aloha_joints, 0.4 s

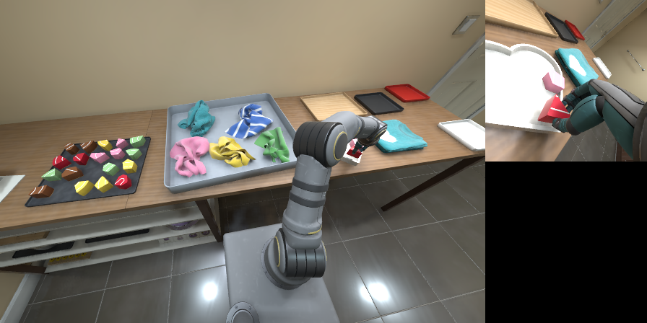R joints 10 36 -53 93 33 28 0, 393 -430 69, 4 -2 -100, 32 -95 3, 19, tips 12 22 104, 18 56 106, 3 53 105. Torso joints 481. Base. Head -10 52. Camera 14 145 596, 61 -11 -79, -17 -98 0
[0.178, 0.636, -0.923, 1.619, 0.574, 0.490, -0.002, 0.24, 0.012, 0.022, 0.104, 0.018, 0.056, 0.106, 0.003, 0.053, 0.105, 0.481, 0.000, 0.000, 0.000, -0.175, 0.907]

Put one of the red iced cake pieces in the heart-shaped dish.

[0.193, 0.648, -0.898, 1.634, 0.589, 0.459, -0.014, 0.06, 0.013, 0.027, 0.103, 0.018, 0.052, 0.105, 0.003, 0.052, 0.105, 0.481, 0.000, 0.000, 0.000, -0.176, 0.906]
